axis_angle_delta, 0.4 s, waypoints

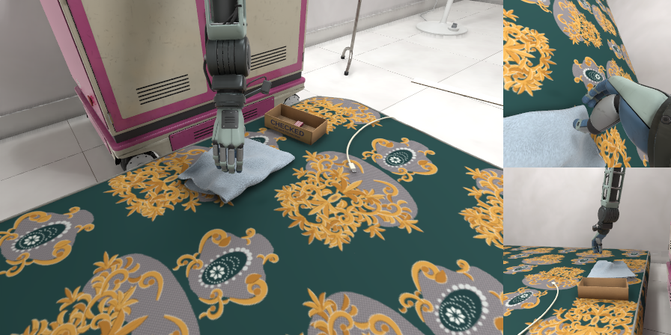R -184 -621 94, 2 9 -100, -58 -81 -9, 32, tips 13 18 105, 18 62 105, 3 63 105, -11 63 102, -23 65 92. Camera -455 -1074 507, 44 64 -64, 81 -59 -3

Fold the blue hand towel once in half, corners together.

position: -1.7 -2.4 -3.0; rotation: 0.18 -0.11 0.98 30.7; gripper: 3.4; thumb: 0.0 -0.2 0.0; index: 0.0 0.1 0.0; middle: 0.0 -0.1 0.0; ring: 0.0 0.0 0.0; little: 0.0 0.0 0.0
